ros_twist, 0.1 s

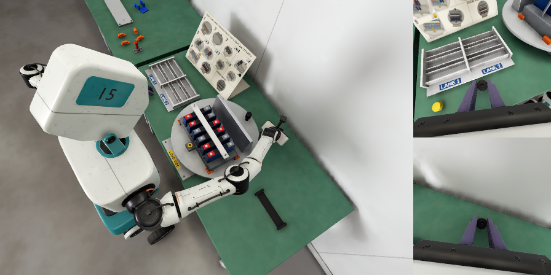R 809 -212 45, 71 8 -70, 11 -99 0, 27. L 360 389 53, 54 -19 -82, -33 -94 0, 28. Base. Camera 106 -384 1096, 30 31 -90, 81 -59 6

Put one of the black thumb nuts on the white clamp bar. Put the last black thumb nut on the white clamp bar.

right_twist: {linear: {x: -0.067, y: 0.003, z: 0.172}, angular: {x: 0.01, y: 0.05, z: 0.26}}
right_gripper: {position: 0.000}
left_twist: {linear: {x: 0.099, y: -0.171, z: 0.105}, angular: {x: -0.01, y: 0.02, z: -0.09}}
left_gripper: {position: 0.019}
cmd_vel: {linear: {x: 0.000, y: 0.000}, angular: {z: 0.00}}
